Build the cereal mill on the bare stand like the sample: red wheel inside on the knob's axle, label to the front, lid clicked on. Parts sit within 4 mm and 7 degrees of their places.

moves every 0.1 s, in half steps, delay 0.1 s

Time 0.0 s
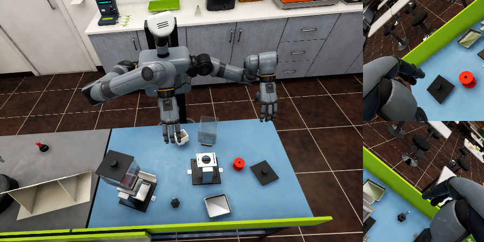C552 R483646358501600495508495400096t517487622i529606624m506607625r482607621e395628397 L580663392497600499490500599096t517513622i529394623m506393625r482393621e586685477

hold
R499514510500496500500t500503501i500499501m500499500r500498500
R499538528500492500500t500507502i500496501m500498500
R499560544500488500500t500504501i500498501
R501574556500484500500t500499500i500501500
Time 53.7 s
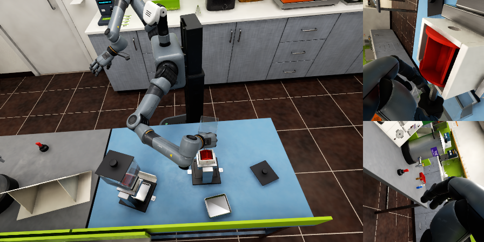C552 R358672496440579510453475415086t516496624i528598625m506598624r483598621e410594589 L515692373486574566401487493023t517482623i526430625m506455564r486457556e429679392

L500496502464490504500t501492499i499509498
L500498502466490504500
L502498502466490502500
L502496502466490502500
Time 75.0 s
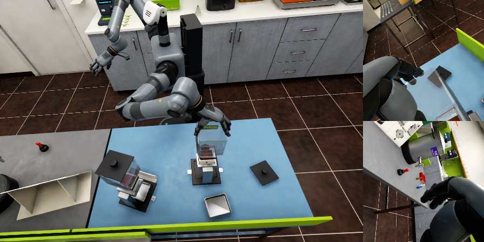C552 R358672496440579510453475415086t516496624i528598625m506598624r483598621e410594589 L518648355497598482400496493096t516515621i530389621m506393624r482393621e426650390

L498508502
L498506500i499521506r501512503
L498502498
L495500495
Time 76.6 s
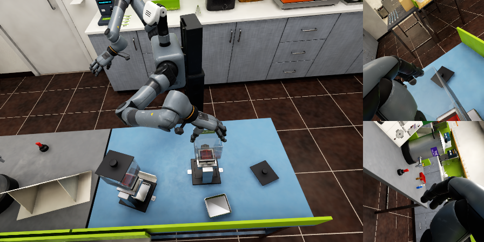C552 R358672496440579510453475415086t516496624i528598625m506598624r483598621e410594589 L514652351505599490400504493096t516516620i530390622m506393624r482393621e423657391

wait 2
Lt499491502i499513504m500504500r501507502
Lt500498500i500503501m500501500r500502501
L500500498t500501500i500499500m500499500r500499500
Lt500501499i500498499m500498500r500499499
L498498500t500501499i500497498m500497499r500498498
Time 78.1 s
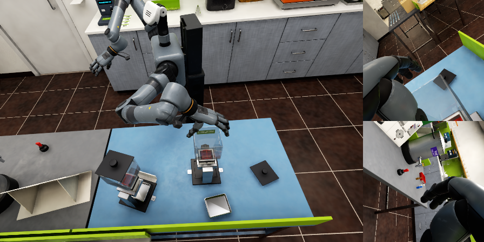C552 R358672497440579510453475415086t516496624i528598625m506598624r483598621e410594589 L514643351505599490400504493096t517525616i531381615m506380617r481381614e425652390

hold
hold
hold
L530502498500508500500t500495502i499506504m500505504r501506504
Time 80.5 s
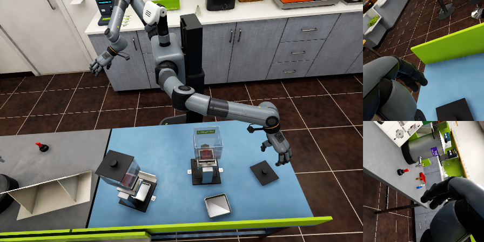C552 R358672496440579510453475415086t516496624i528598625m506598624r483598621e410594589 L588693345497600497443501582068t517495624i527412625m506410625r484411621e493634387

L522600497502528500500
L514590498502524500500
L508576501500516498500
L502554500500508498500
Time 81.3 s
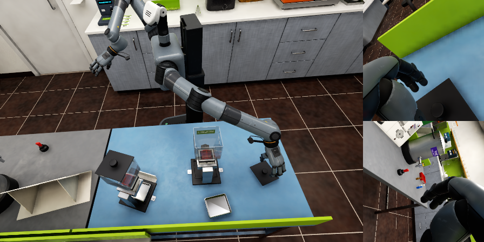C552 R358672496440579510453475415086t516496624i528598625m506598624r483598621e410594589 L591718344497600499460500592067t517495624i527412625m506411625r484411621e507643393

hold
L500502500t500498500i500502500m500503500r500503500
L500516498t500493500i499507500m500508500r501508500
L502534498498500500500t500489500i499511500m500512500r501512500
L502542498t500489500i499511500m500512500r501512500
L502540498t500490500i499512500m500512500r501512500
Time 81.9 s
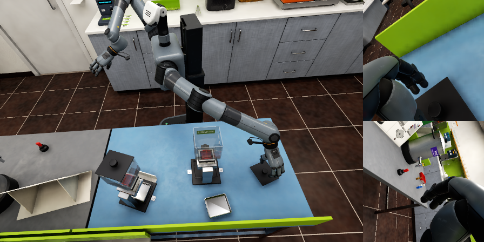C552 R358672496440579510453475415086t516496624i528598625m506598624r483598621e410594589 L592723344497600498460501591050t517487624i527420625m506421625r484420621e509646394

L502532498t500491500i499512500m500512500r501512500
L500524500t500491500i499513500m500512500r501512500
L500514502t500490500m500508500r501511500
Lt500489500i499507500m500506500r501506500
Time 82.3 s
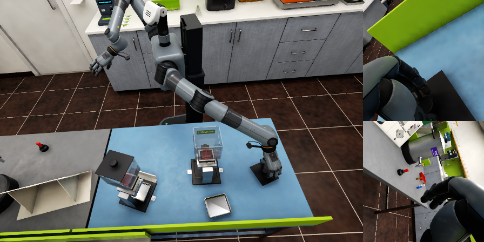C552 R358672496440579510453475415086t516496624i528598625m506598624r483598621e410594589 L592730344497600498460501591024t517476624i525435625m506436625r486435621e511649396

Lt500496499i500504499m500501499r500506500
Lt501487496i499509497m500504498
Lt503477491i499514494m500507496
L500500500t503475491i499515494
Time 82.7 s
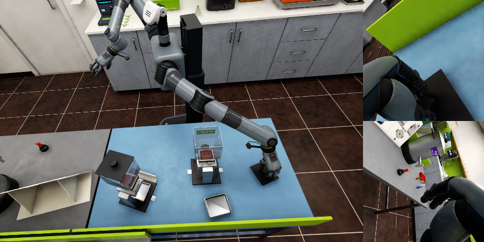C552 R358672496440579510453475415086t516496624i528598625m506598624r483598621e410594589 L592730344497600498460501591020t516474624i525438625m506437624r486442621e510649396

Lm500507497
Lt504474491i499517494m500510497r500502500
L500490500
L500480500
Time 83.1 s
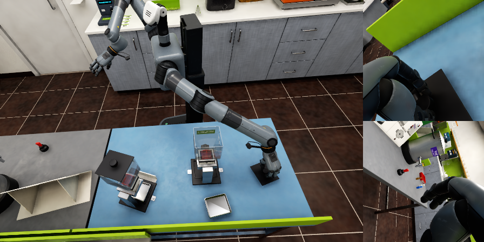C552 R358672496440579510453475415086t516496624i528598625m506598624r483598621e410594589 L592730344497600498460501591019t516473623i525438625m506437625r487444621e510648395

L500474500
L500470502
L500474502
L500480500
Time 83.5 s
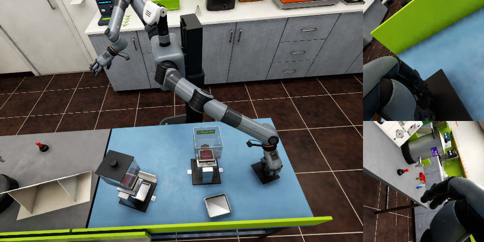C552 R358672496440579510453475415086t516496624i528598625m506598624r483598621e410594589 L592724344498600498460501591019t516473623i525438625m506437625r487444621e509646394

L500490502
hold
hold
hold
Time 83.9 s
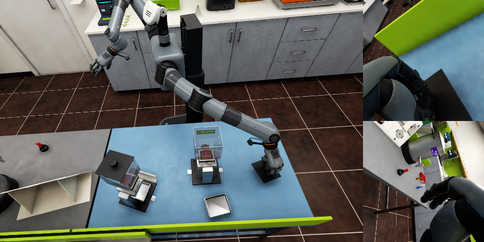C552 R358672496440579510453475415086t516496624i528598625m506598624r483598621e410594589 L592722344497600498460501591019t516473623i525438625m506437625r487444621e508645394

L500474500500496500500
L498446500500492500500
L490418499500484500500
L482402502500476500500
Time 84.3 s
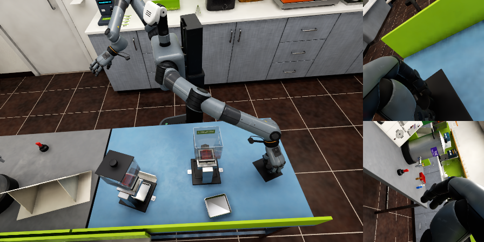C552 R358672496440579510453475415086t516496624i528598625m506598624r483598621e410594589 L591712344497600498453501588019t516473623i525438625m506437625r487444621e503640391

L478396503500472500500
L478394501502472500500
L480392498502472500500
L480392500500472500500
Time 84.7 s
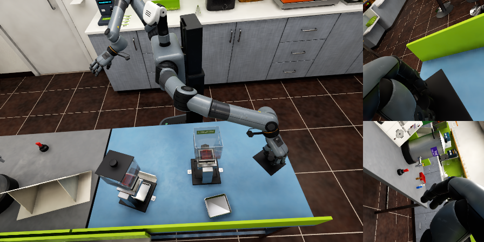C552 R358672496440579510453475415086t516496624i528598625m506598624r483598621e410594589 L587692345498600497438501579019t516473623i525438625m506437625r487445621e492634387

L482396500500472500500
L482400500502474500500
L482400500502474500500
L480396502500472500500
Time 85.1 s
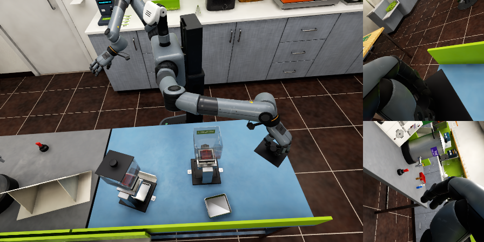C552 R358672496440579510453475415086t516496624i528598625m506598624r483598621e410594589 L583666345500600497421501562019t516473623i525438625m506437625r487445621e480630384

L472398503500472500500
L462404503500474500500e475506493
L444414505500474500500e461506493
L426428507500472500500e446510490
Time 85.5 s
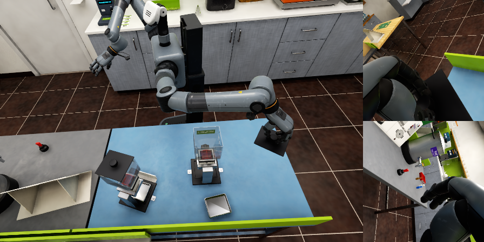C552 R358672496440579510453475415086t516496624i528598625m506598624r483598621e410594589 L574645346501600497410502544019t516473623i525438625m506437625r487445621e473630383

L410448507500472500500e429512493
L402466508502474500500t505475491m500511495
L396480507502474500500
L396490507502472500500
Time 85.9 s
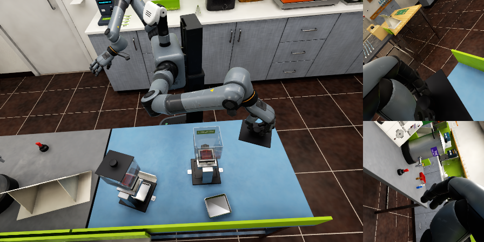C552 R358672496440579510453475415086t516496624i528598625m506598624r483598621e410594589 L553636348502600497403503524018t517473623i525438625m506438625r487445621e456634381

L396498507502472502500
L398500508502474502500
L394500509502474500500
L394500509500474500500
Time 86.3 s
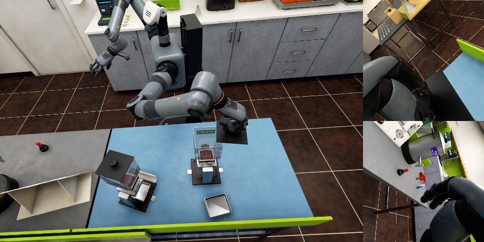C552 R358672496440579510453475415086t516496624i528598625m506598624r483598621e410594589 L530636350503600498400504504018t517473623i525438625m506438625r487445621e439643384

L410502507500478502500
L436506506502484502500
L464512504502490502500
L484518502
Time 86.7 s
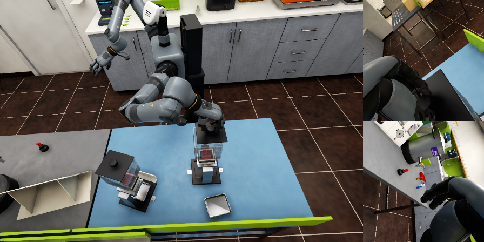C552 R358672496440579510453475415086t516496624i528598625m506598624r483598621e410594589 L516637351504600498400504491018t517473623i525438625m506438625r487445621e432648386

L494520501
L496518502
L498510502
hold
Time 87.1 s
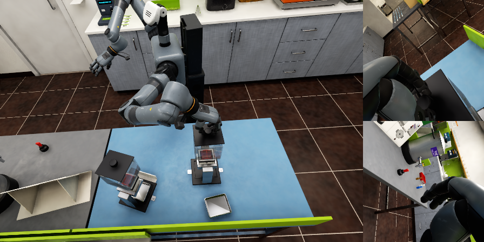C552 R358672496440579510453475415086t516496624i528598625m506598624r483598621e410594589 L514641352503600498401503490018t517473623i525438625m506438625r487445621e429651387

L500500500
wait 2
L500502502500504500500
L502506502500506498500
L502508500
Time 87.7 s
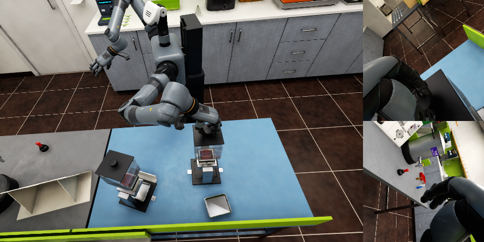C552 R358672496440579510453475415086t516496624i528598625m506598624r483598621e410594589 L514641352503600499400503492018t517473623i525438625m506438625r487445621e429651388

L502508500
L502510500
L502510502
L500510502
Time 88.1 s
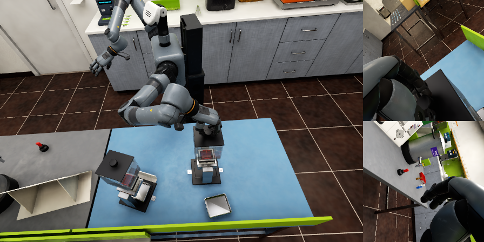C552 R358672496440579510453475415086t516496624i528598625m506598624r483598621e410594589 L515644352504600498400504493018t517473623i525438625m506438625r487445621e428653388

L498510502
L500510502
L502510502
L502514502
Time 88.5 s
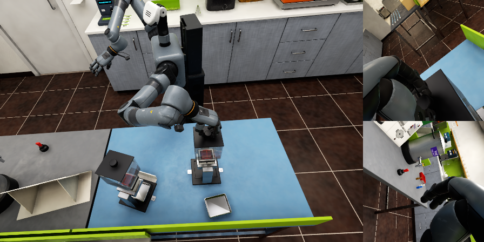C552 R358672497440579510453475415086t516496624i528598625m506598624r483598621e410594589 L514645352504600498400504493018t517473623i525438625m506438624r487445621e427654388

L500518500t503475492
L500522498
L502526496
Lt502474491m500509497
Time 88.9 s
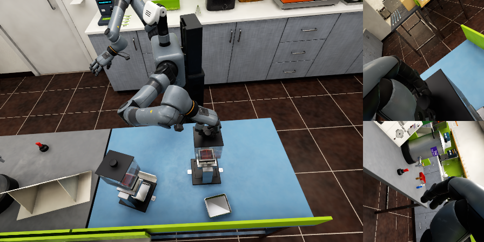C552 R358672497440579510453475415086t516496624i528598625m506598624r483598621e410594589 L514646353505600498400505493018t517473623i525438625m506438624r487445621e427654389

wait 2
Lt502480495i499513496m500507498
Lt501493499i500504499m500502499
Lt500501500i500499500m500499500r500499500
L503524496t500501500i500499500m500499500r500498500
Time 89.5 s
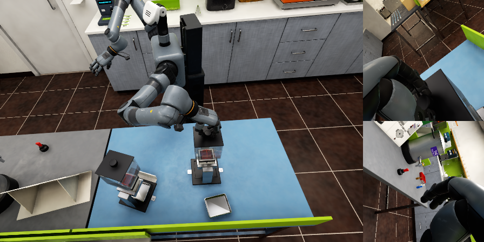C552 R358672497440579510453475415086t516496624i528598625m506598624r483598621e410594589 L514646353505600497400505493019t517473623i525437625m506437625r487445621e427654389

Lt500502500i500499500m500498500r500497500
L504518498t499503501i500498500m500498500r500497500
L506500497t499507501i501493500m500493500r499493500
L505482495t499514501i501486500m500488500r498483500
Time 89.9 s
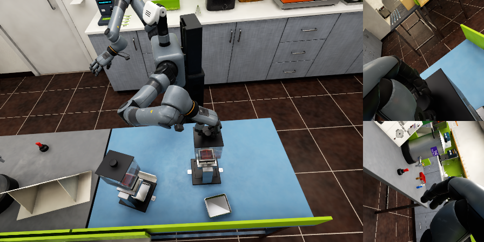C552 R358672497440579510453475415086t516496624i528598625m506598624r483598621e410594589 L514646353504600498400504493023t518474622i525435625m506435625r486441621e428654388

L503466496t499515501i501487500m500488500
L500462496t500508501i501493500m500493500
L498470486t500500501r499494500
L498484466t500496500
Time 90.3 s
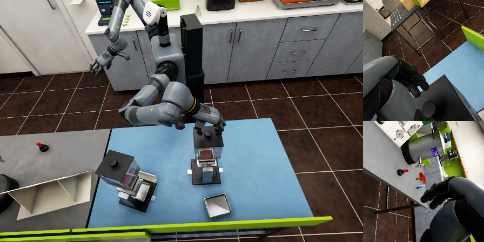C552 R358672496440579510453475415086t516496624i528598625m506598624r483598621e410594589 L515640351504600498400504493050t517488624i526421625m506423625r485426621e430651387

L497496428500498502500i500501500
L495502396498496502500
L497510390498494500500
L495522396498494500500
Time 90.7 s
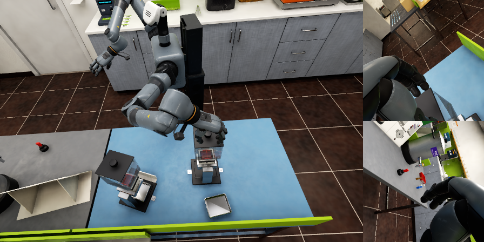C552 R358672496440579510453475415086t516496624i528598625m506598624r483598621e410594589 L514638334503600499400503491046t517485624i526422625m506422625r485422621e439645383

L495544410498496500500e542486485
L497570426498496502500e529504490
L499590442498494502500e517522494
L500600454498494500500
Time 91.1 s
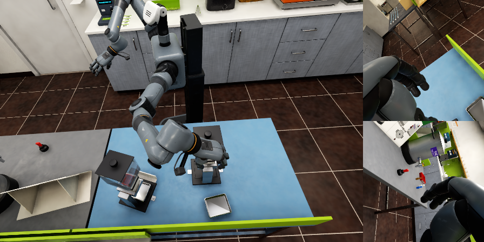C552 R358672497440579510453475415086t516496624i528598625m506598624r483598621e410594589 L513650316502600499401502487046t517485624i526422625m506422625r485422621e447645381

L500606466498496500500
L499608476498496500500
L502610484498496500500
L505608487498494500500
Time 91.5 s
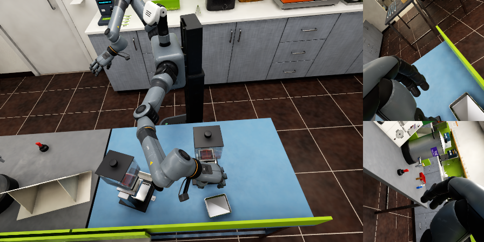C552 R358672496440579510453475415086t516496624i528598625m506598624r483598621e410594589 L513671309502600498401502483046t517485624i526422625m506422625r485422621e447653380

L503604490498494500500e500544502
L501604488500496502500e506538503
L496604486500496502500e514540502
L492604487498496500500e514546502
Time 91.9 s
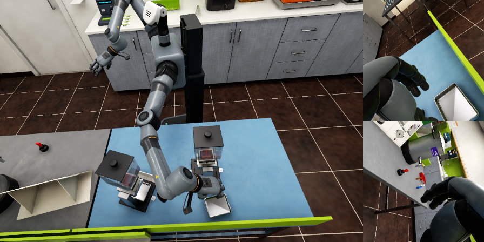C552 R358672496440579510453475415086t516496624i528598625m506598624r483598621e410594589 L514697306501600498402500479046t517485624i526422625m506422625r485422621e449665380

L493596491498496500500e514540502
L495582495500496500500e516530502
L498556498e514522500
L500534498
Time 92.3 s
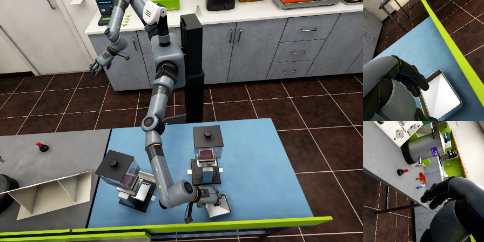C552 R358672496440579510453475415086t516496624i528598625m506598624r483598621e410594589 L512717304501600498403500476046t517485624i526422625m506422625r485422621e453672381

L500516500
L500504500
hold
hold
L500514500t500497500i500503500m500503500r500503500
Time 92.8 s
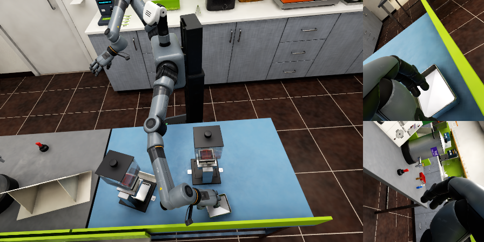C552 R358672496440579510453475415086t516496624i528598625m506598624r483598621e410594589 L513720304501600498403500476046t517485624i526422625m506422625r485422621e453673381

L498528498t500495500i499505500m500505500r500505500
L498536498t500495500i499506500m500505500r500506500
L500534498t500495500i499506500m500505500r501506500
L500530498498500498500t500496500i499506500m500505500r501506500e511522505
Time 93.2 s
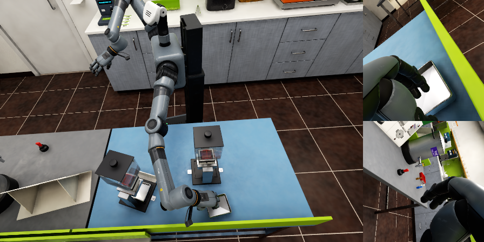C552 R358672496440579510453475415086t516496624i528598625m506598624r483598621e410594589 L512726304501600498403500476036t517480624i526428625m506427625r485428621e456676381

L502526500t500496500i499506500m500505500r501506500e511522505
L502522502t500495500i499506500m500505500r501506500e508516503
L502514500t500495500i499506500m500505500r501506500e508508501
L500508500t500495500i499506500m500505500r501506500
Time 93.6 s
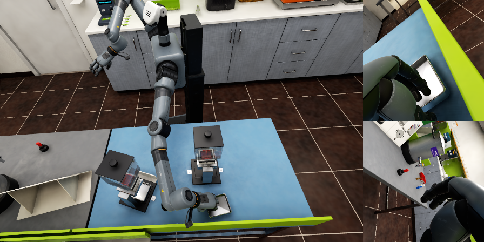C552 R358672496440579510453475415086t516496624i528598625m506598624r483598621e410594589 L512732304501600497403501476024t517475624i525435625m506433625r486435621e458680382

Lt500495500i499507500m500505500r501506500
Lt500495500i499507500m500505500r501506499
Lt500494500i499507500m500505500r501506499
Lt500494500i499507499m500505500r501506500
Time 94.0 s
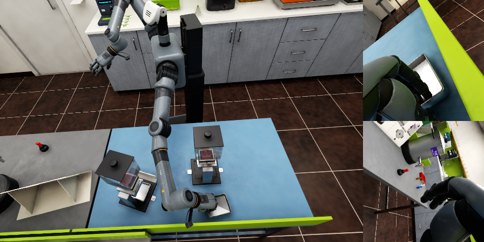C552 R358672496440579510453475415086t516496624i528598625m506598624r483598621e410594589 L513732304501600497403501476011t517469624i524443625m506440625r487443621e458680382

Lt500494500m500505500
L500500500t500494500m500506500r500503500
Lt500498500m500503500r500502500
Lt501489496i499507497m500502498r500502499
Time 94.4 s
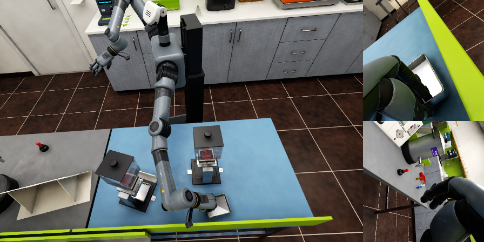C552 R358672496440579510453475415086t516496624i528598625m506598624r483598621e410594589 L512732304501600497403501476001t517464624i524447625m506445625r487447621e458680382

Lt502480492i499512495m500503497r500504498
Lt504473487i499516492m500505496r500505498
L500498500t504474488i499516493
L500490500i499517493m500505498
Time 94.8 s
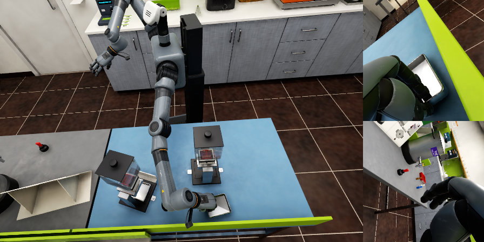C552 R358672496440579510453475415086t516496624i528598625m506598624r483598621e410594589 L512732304501600497403501476000t517462623i524448625m506447623r487448621e458680382

L498482500
L498474500
L498470500
L500474502
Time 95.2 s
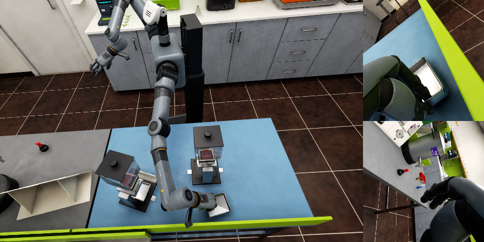C552 R358672496440579510453475415086t516496624i528598625m506598624r483598621e410594589 L512728304501600497403501476000t517462623i524448625m506448623r487449621e456678382

L500482502i499518492r500504498
L500490500
hold
hold
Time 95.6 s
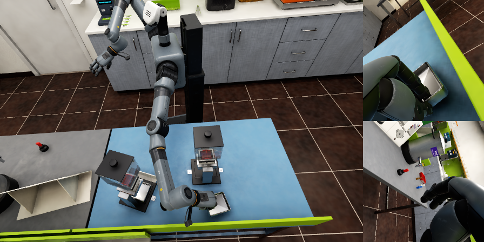C552 R358672496440579510453475415086t516496624i528598625m506598624r483598621e410594589 L512725304501600497403500476000t517461623i524447625m506447624r487449621e455678382

hold
L498488504498502504500i498519491
L497478506497506508500
L490470513495510509500
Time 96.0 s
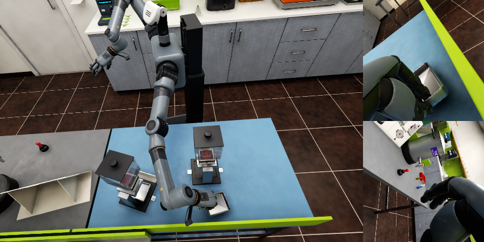C552 R358672496440579510453475415086t516496624i528598625m506598624r483598621e410594589 L512723304499600496403498477000t517461623i524448625m506447624r487449621e454677382

L481468523493516509500
L458468535489524511500
L439468544487528512500
L436474540489528509500e406482542
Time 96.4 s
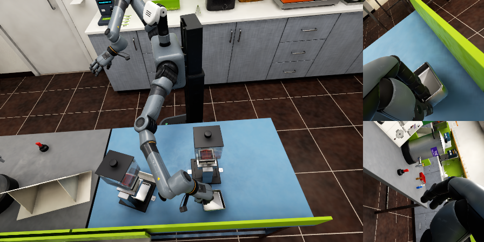C552 R358672496440579510453475415086t516496624i528598625m506598624r483598621e410594589 L503716311488599489401487495000t517461623i524448625m506447624r487449621e434676388

L449482528491526509500e433478532
L466486516491520507500
L479486507493514505500
L470486518495516505500
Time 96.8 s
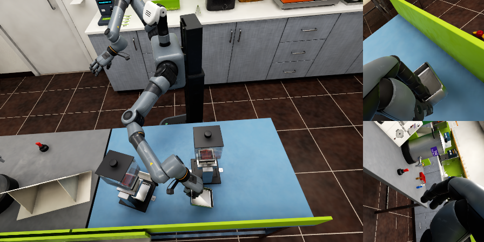C552 R358672496440579510453475415086t516496624i528598625m506598624r483598621e410594589 L495713314481597484402482512000t517461623i524448625m506448624r487449621e423672394

L456484536493520507500
L444482555491526505500
L442484572492532503500
L448490587494534503500
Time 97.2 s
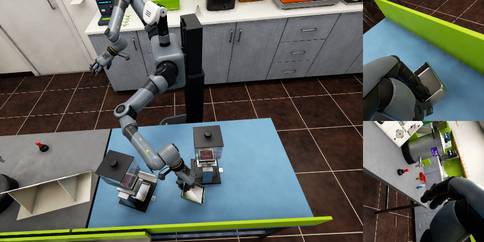C552 R358672496440579510453475415086t516496624i528598625m506598624r483598621e410594589 L484710325474595483407480532000t517461623i524448625m506448624r487449621e410669405

L459500596496532500500
L473508592503516492500t503476489i498520490m500504498
L488512582508498485500e465514573
L499514573509488479500
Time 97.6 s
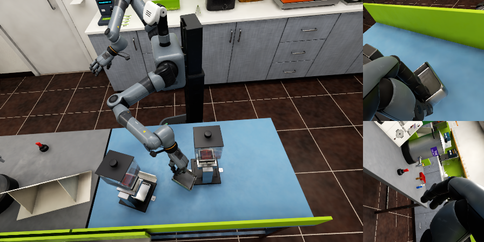C552 R358672497440579510453475415086t516496624i528598625m506598624r483598621e410594589 L477711345477596486411485544000t517461623i524448625m506448624r487449621e400669421

L508516568511482474500
L517516556511478472500
L522516546509478473500
L524520531507478473500
